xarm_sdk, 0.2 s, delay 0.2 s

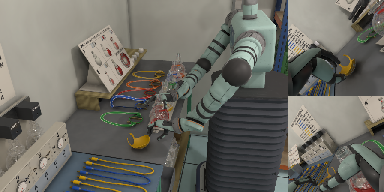R 441 277 933, 14 98 -13, 99 -14 -1, 81, tips 13 -11 103, 20 84 106, 5 85 105. L 424 421 872, 49 -6 -87, -86 10 -50, 28, tips 12 -19 104, 20 -59 105, 6 -60 105. Base. Camera 261 1410 1596, 18 -87 -47, -98 -18 -5
right.set_servo_cartesian([441.4, 277.4, 933.5, -177.2, -82.3, 79.0])
right.set_gripper_position(850)
right.move_thumb(12.9, -10.7, 102.9)
right.move_index(19.9, 83.9, 106.0)
right.move_middle(5.0, 85.5, 104.8)
left.set_servo_cartesian([423.8, 421.1, 872.1, -150.1, -0.3, -96.8])
left.set_gripper_position(294)
left.move_thumb(12.5, -19.1, 104.3)
left.move_index(20.2, -59.3, 105.4)
left.move_middle(5.9, -59.7, 104.8)
base.move(0.0, 0.0, 0.0)

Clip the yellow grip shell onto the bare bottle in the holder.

right.set_servo_cartesian([441.3, 272.9, 934.5, -177.0, -82.2, 78.7])
right.move_thumb(13.0, -11.4, 103.2)
right.move_index(20.0, 86.6, 105.1)
right.move_middle(4.9, 86.6, 104.8)
left.set_servo_cartesian([424.1, 421.3, 871.7, -150.1, -0.3, -96.8])
left.set_gripper_position(296)
left.move_thumb(12.6, -18.8, 104.3)
left.move_index(20.2, -59.7, 105.4)
left.move_middle(5.8, -59.8, 104.8)
base.move(0.0, -0.1, 0.0)
